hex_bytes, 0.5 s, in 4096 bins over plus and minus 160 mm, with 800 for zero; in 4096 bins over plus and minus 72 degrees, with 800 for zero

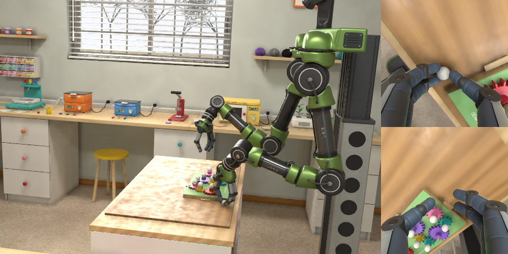R 92 538 2130, 0 100 0, 78 0 62, 28, tips 0 -23 145, 12 22 146, -12 22 147. L 168 643 1695, 0 100 0, -72 0 69, 13, tips 0 15 145, 12 -15 147, -12 -14 147. Base. Camera 1434, 1 20 98, 100 -4 0

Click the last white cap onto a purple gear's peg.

800800800800800800C5C8008008008008008008008008005B7A14578802803991FFF8007EA7ED80081E7F78008277F5800800800
